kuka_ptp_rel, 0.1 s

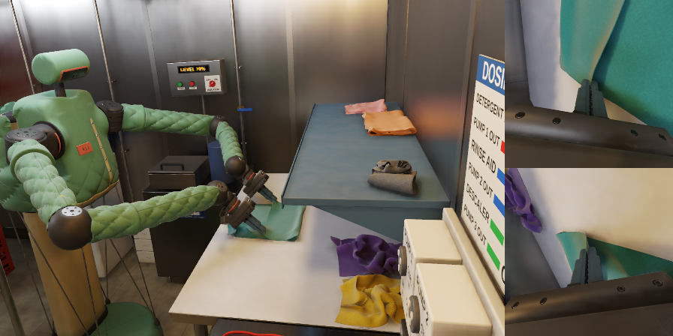R joints 76 39 -91 104 -148 62 -18, 899 -100 933, 72 10 -69, -68 -10 -73, 2. L joints 71 43 -86 108 28 -70 -13, 876 159 932, 73 3 -68, -68 -3 -73, 2. Torso joints 716. Base. Camera 1308 -1340 1646, -30 89 -34, 95 30 -8

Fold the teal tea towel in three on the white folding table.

R: PTP_REL {A1 -0.25, A2 -0.08, A3 -0.01, A4 0.12, A5 -0.28, A6 0.36, A7 0.43}
R: GRIP(0.7)
L: PTP_REL {A1 -0.17, A2 0.08, A3 -0.07, A4 0.16, A5 -0.05, A6 -0.10, A7 0.04}
L: GRIP(0.9)
